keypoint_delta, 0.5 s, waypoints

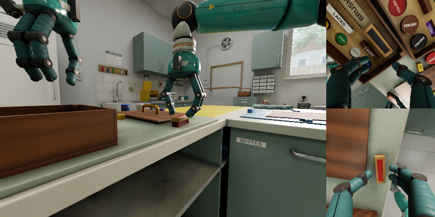R 50 34 341, -3 100 1, 84 3 -54, 37, tips 0 -28 146, 12 26 146, -12 26 146. L -200 -44 244, 0 100 0, -7 0 100, 52, tips 0 35 146, 12 -34 147, -12 -34 147. Base. Camera 944, 0 9 100, 100 0 0

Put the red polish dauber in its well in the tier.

R499512500505501498497501502t500500500i500499500m500500500 L500500500t500500500i500500500m500500500 B500500500
